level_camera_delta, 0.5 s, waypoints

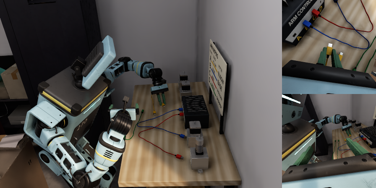R -134 626 1037, -3 19 98, 100 5 2, 110. L 72 865 1441, 16 83 -53, -96 1 -27, 17. Base. Camera 938, -4 48 88, 100 8 0

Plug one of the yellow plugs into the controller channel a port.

R500500500 L526485500500434500483 B500500500
